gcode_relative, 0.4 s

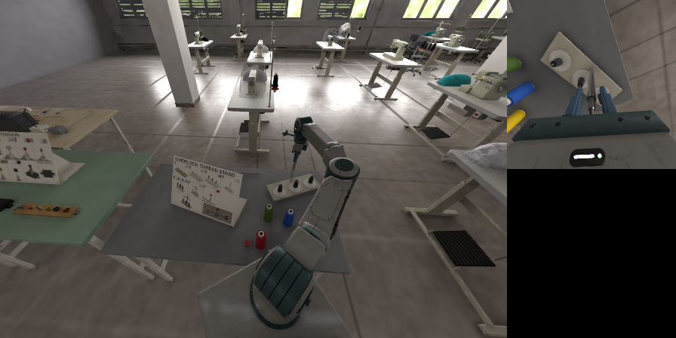R 556 -454 223, 0 0 -100, 63 -78 0, 30. Base. Head -27 44. Camera -3 112 867, 64 -33 -70, -46 -89 0

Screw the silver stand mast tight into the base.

G91 G1 X-0.2 Y-0.1 Z-0.2 A0.4 B0.2 C46.5 S30.3
